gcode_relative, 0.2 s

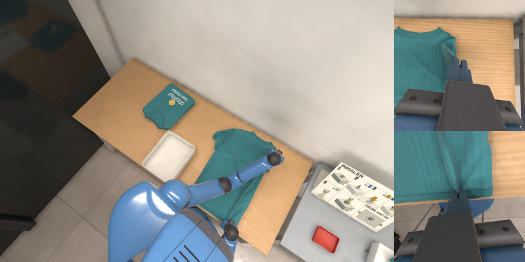R 278 -2 828, 15 21 -97, 43 -90 -13, 3. L 761 168 981, 53 12 -84, 21 -98 0, 3. Base. Camera 81 28 2388, 22 36 -91, 85 -53 0

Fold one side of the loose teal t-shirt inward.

T1 G91 G1 X0.0 Y0.0 Z0.0 A0.0 B0.0 C0.0 S1.4
T2 G91 G1 X-9.6 Y24.6 Z-3.0 A1.3 B1.3 C-1.2 S0.0
